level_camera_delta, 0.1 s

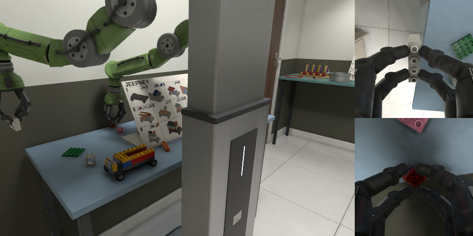R -320 365 1099, -12 99 13, -80 -2 -59, 8, tips 19 -14 146, 18 10 146, -18 10 146, -18 -10 146. L -546 232 717, -1 100 0, 66 1 75, 9, tips 18 13 145, 18 -13 145, -18 -12 145, -18 13 145. Base. Camera 413, 0 31 95, 100 0 0

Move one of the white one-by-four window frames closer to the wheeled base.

R500504499500500500499t500501500i500499500m500498500r500502500 L500500500500500500491t500482491i500528484m500529483r500471484 B500500500
